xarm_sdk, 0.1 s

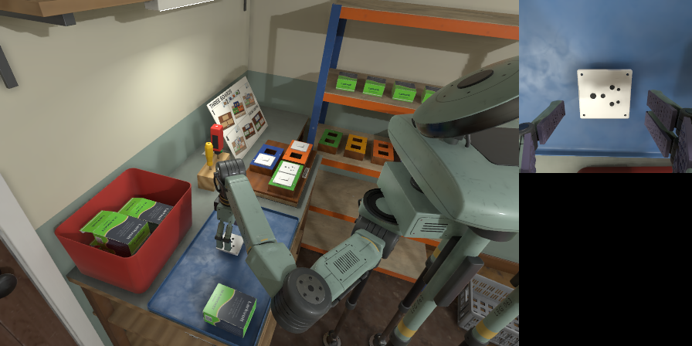R 642 -69 74, 0 0 -100, 31 95 0, 94. Base. Camera 588 548 788, -3 -80 -60, -100 -1 6
arm.set_servo_cartesian([641.8, -68.8, 74.0, 179.8, 0.1, 162.0])
arm.set_gripper_position(665)
base.move(0.0, 0.0, 0.0)

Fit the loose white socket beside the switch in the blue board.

arm.set_servo_cartesian([641.8, -68.8, 73.0, 179.8, 0.0, 162.2])
base.move(0.0, 0.2, 0.0)
